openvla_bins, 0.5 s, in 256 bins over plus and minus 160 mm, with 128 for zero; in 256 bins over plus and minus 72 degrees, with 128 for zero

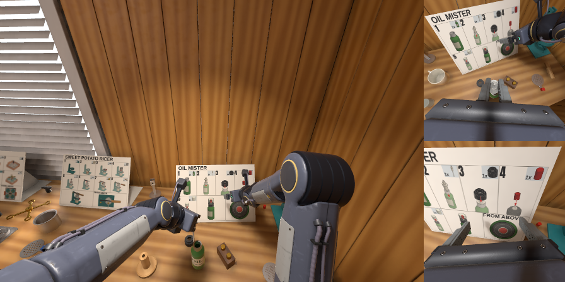R 123 260 790, -15 31 94, 98 -10 19, 110. L -67 258 562, 31 41 86, 88 22 -42, 16. Base. Camera 778, 0 -89 -46

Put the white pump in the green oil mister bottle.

128 128 128 128 128 128 255 134 173 151 128 128 128 19 128 128 128
